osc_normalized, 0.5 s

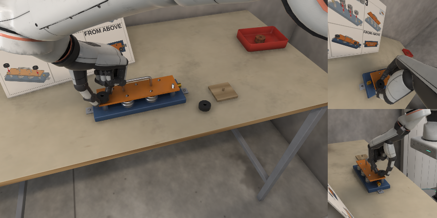R 641 342 76, 1 0 -100, 60 -80 0, 16, tips 20 40 176, 21 92 178, 9 64 89, -14 60 80, -31 60 73. Camera 139 359 507, 65 -25 -72, -36 -93 0

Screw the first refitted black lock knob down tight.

[0.004, 0.000, 0.007, -0.001, 0.001, -0.525, 0.98, 0.006, 0.001, 0.001, 0.000, 0.000, 0.000, 0.000, 0.000, 0.000, -0.002, 0.007, 0.000, 0.000, 0.000, 0.000]
